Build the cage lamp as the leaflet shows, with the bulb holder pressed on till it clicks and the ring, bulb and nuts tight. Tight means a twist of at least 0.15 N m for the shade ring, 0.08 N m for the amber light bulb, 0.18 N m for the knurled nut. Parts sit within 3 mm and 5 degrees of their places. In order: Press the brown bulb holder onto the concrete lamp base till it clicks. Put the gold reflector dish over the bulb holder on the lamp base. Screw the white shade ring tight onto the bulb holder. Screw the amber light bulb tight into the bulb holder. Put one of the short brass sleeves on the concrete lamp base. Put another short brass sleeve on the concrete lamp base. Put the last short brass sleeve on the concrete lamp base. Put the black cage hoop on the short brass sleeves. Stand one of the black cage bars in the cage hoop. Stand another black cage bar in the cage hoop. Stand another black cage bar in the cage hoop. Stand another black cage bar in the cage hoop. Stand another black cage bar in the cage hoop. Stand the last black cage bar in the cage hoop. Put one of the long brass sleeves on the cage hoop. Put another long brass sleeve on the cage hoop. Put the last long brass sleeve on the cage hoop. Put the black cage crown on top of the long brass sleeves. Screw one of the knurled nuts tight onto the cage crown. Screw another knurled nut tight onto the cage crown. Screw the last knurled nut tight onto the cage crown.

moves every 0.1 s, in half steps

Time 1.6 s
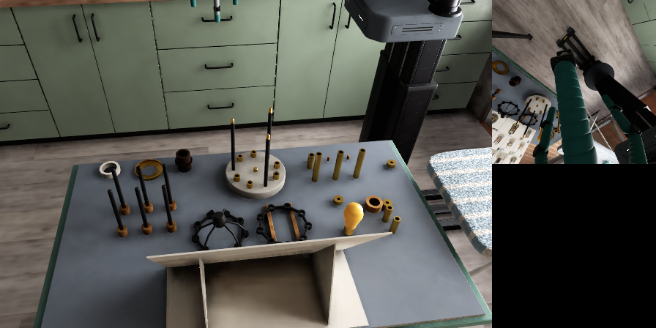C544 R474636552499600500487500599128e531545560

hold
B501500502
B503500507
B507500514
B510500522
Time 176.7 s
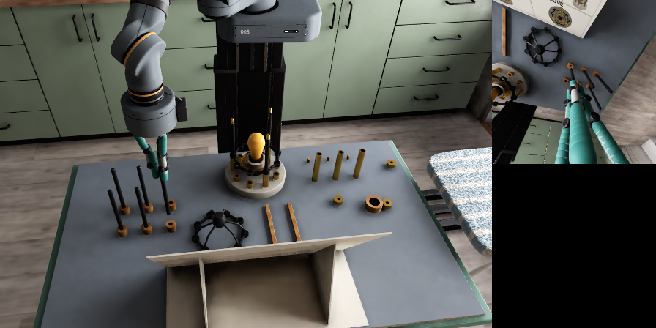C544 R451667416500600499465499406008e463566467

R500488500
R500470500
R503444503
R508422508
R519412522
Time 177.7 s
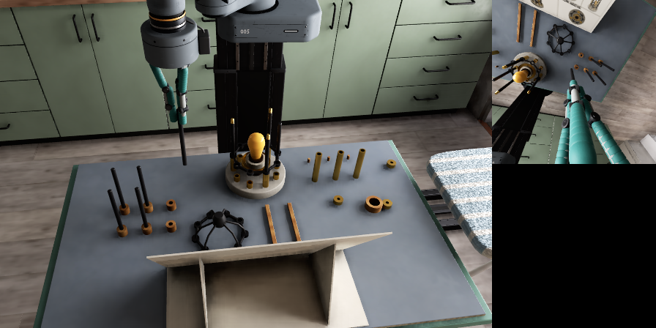C544 R463638429500600498465498406008e471545488

R569472578
R569472578
R569472578
R570472580
R570472580
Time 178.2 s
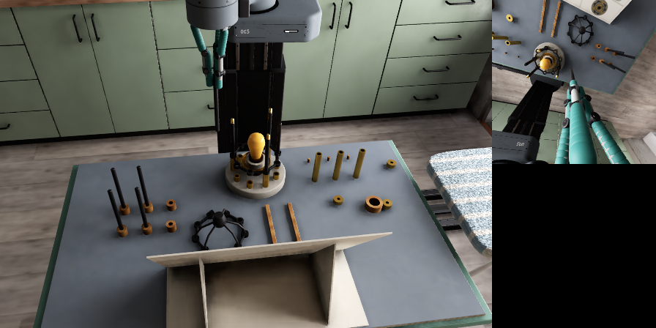C544 R483629453500600498465498406008e479535509

R570474580
R570484580
R567500579
R558532567
R545564551
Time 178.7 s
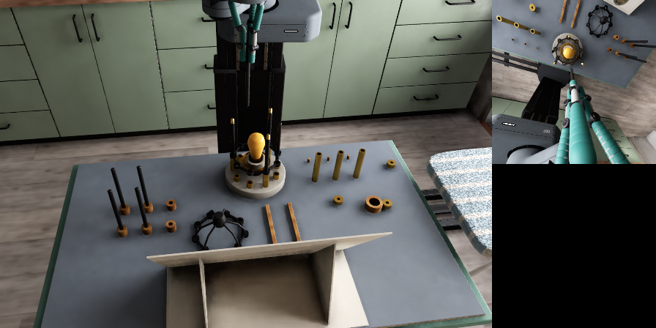C544 R500629474500600498465498406008e481533526

R528590531e505500466
R511600512e506502439
R501598506e513510431
R498586502e515518439
R500564502e511520457
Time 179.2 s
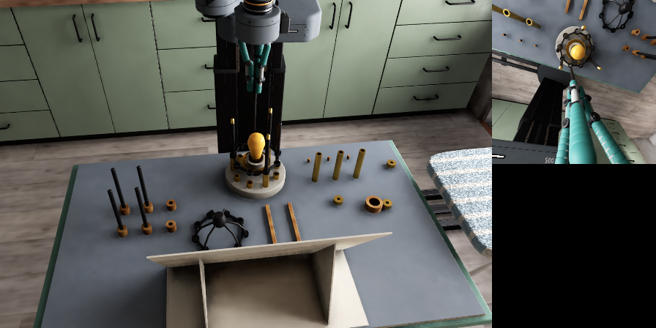C544 R503654478499600500465500406008e485535512

R500540502e505516476
R500518500
hold
hold
hold
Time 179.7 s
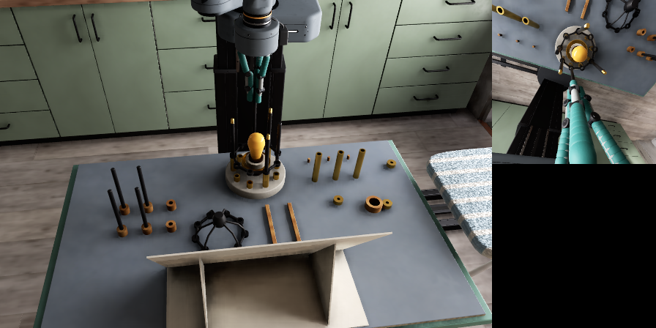C544 R503659478500600499465500406008e486538508

hold
R500508502
R500516502
R500522500
R500526500e505514487
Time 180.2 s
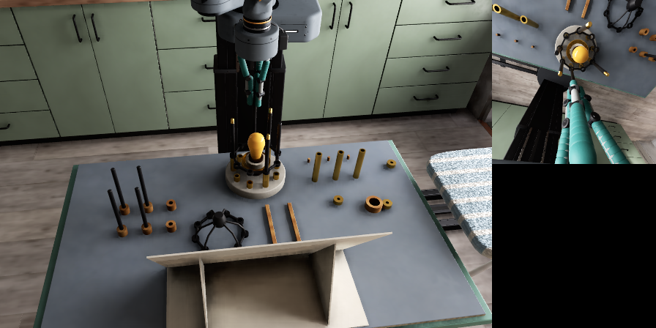C544 R504663478500600500465500406008e487539506

R500528500e503520487
R500528500498500500500e504520491
R498528500e511518483
R500528500e509516484
R502530500e512514481
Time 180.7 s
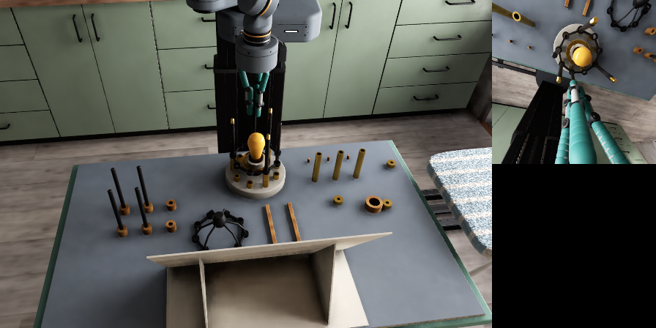C544 R504671478500600499465499406008e489544502

R500528500e512520479
R498526500e510516481
R500520500e511512483
R500512500e506508490
Re500504500
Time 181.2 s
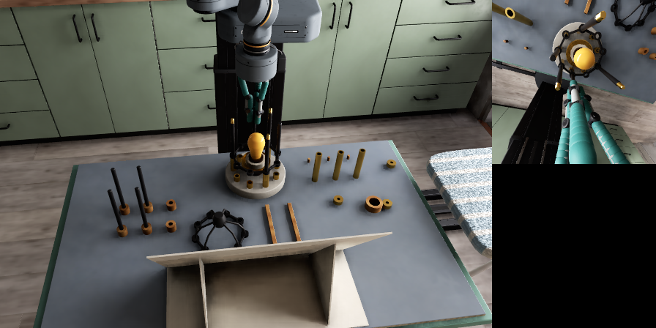C544 R503676478500600499465499406008e492547497

hold
hold
R500502500500500500510
hold
hold
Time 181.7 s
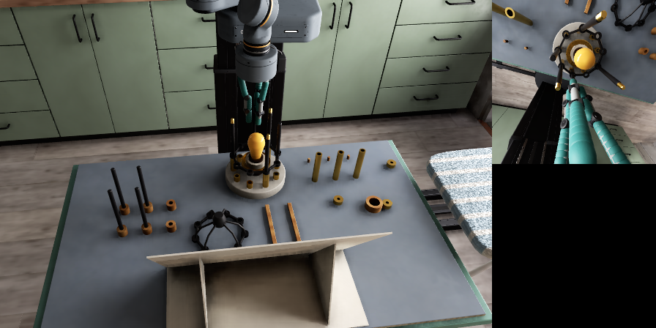C544 R503676478500600499465499406017e492548497

hold
hold
hold
R500486500
R500470500
